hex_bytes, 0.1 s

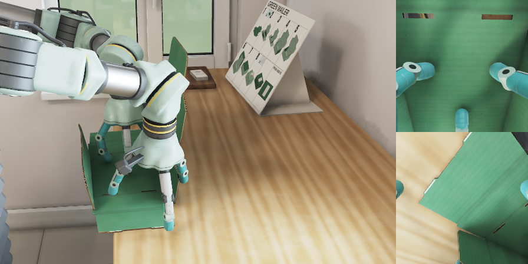R -83 530 1097, -9 97 23, -35 -24 90, 142, tips 0 -82 146, 71 41 146, -71 41 147. L -165 554 1344, 0 100 1, 75 0 66, 75, tips 0 46 147, 39 -22 147, -39 -23 147. Base. Camera 1355, 0 34 94, 100 0 0

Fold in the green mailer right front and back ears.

800800800800800800000800800800800800800800800800801800821800800800792800800800800800800800800800800800800
